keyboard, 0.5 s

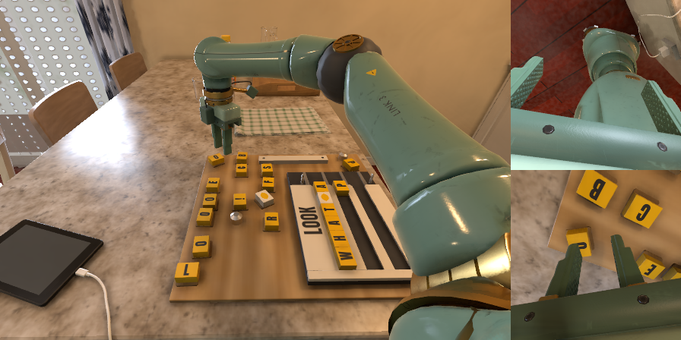R -85 332 561, 0 100 -2, 63 -1 -78, 34. L -294 87 -61, 0 100 0, 71 0 71, 110. Base. Head -45 36. Camera 402, 0 59 81, 100 0 0

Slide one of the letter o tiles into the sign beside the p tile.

R> a19 f9 w8 e3
